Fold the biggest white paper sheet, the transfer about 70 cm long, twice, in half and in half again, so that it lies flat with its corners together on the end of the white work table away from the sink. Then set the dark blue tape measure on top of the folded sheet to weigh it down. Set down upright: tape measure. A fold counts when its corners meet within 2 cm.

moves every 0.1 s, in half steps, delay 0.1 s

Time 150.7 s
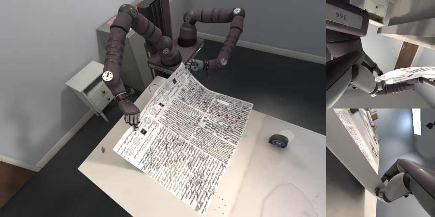C554 R441672346493581441578468447000t514536640i516546643m507537565r491536557l477535552e445589466 L515678455439446442579466448000t509466640i516455642m507462565r491464558l477465552e612646538

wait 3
R500488502 L498490504502500502500
R498476502502500502500 L495478505
R496464503501500504500 L495466507501500504500
R496458503503500506500 L493460509503500504500
R495456505503500506500 L493456507503500506500
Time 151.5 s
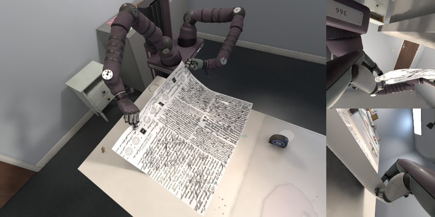C554 R441668346492581442579470447000t514536640i516546643m507537565r491536557l477535552e449587466 L515675455440446442579468448000t509466640i516455642m507462565r491464558l477465552e612644539

R496452503503500506500 L493454507503500506500
R493448505503500506500 L493450507503500506500
R495444505505500507500 L493444507503500506500e502480514
R495442507505500507500 L493442507505500507500
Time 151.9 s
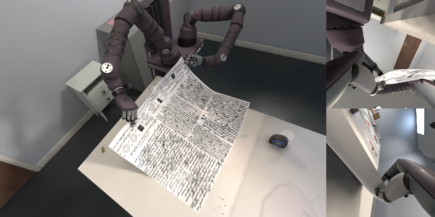C554 R440661347489582443580473446000t513536640i516546643m507537565r491536557l477535552e454585467 L514668456442445440580472448000t509466640i516455642m507462565r491464558l477465552e612641540

R495440505505500507500 L495442507505500507500
R495440505505500507500 L493442507505500507500
R495438505505502507500 L493442509503500506500
R495440505505502507500 L491444509503500506500
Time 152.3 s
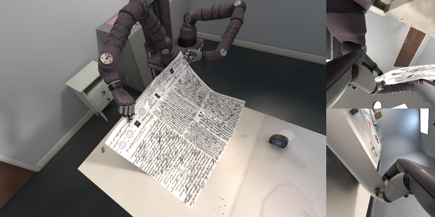C554 R439650347485583447581479445000t513536640i516546643m507537565r491536557l477535552e463582467 L512656457444445438581477447000t509466640i516455642m507462565r491464558l477465552e612636543

R495440505503500506500 L493444507503500506500
R493444505503500506500 L491446507503500506500
R493448505503500506500 L491446507503500506500
R495454505503500506500 L493452507503500506500
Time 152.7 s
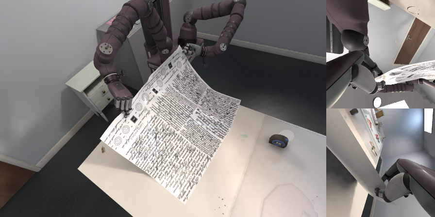C554 R438641348482584448582483445000t513536640i516546643m507537565r491536557l477535552e466581467 L511648457446444437582481446000t509466640i516455643m507462565r491464558l477465552e612632545

R497456506503500504500 L495456507503500506500
R499462508503500504500 L497462508e503492508
R499466508 L497466508501500504500
R499478506
